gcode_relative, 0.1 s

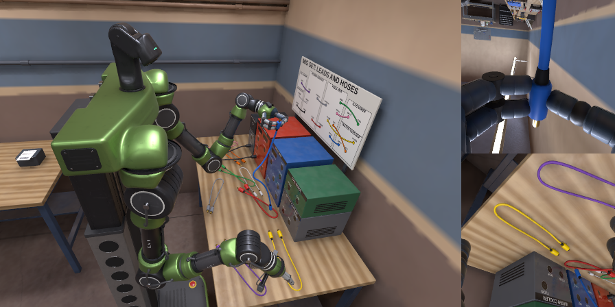R 432 -266 222, 24 30 -93, -78 62 0, 126, tips 0 -75 145, 12 74 147, -12 74 147. L 559 146 586, 11 -98 -14, 99 11 0, 11, tips 0 15 127, 12 -13 130, -12 -13 130. Base. Camera 156 -703 1061, 19 80 -56, 98 -20 4

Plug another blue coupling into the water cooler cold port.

T2 G91 G1 X1.1 Y-4.3 Z10.1 A1.4 B0.2 C2.2 S0.0
